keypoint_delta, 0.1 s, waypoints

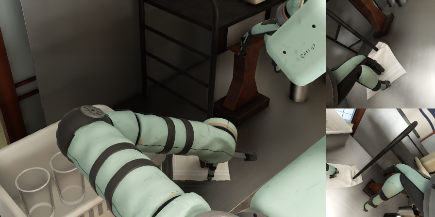R 214 492 857, 0 100 0, -67 0 74, 81, tips 13 -10 103, 18 89 104, 3 90 105. L 103 736 756, -1 100 0, 11 0 -99, 28, tips 13 -19 105, 18 -59 106, 3 -60 105. Camera 1604, 0 59 81, 100 1 0

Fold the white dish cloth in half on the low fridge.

R501500500499501500499500500 L501505500499500496498500505t500500500i500500500m500500500
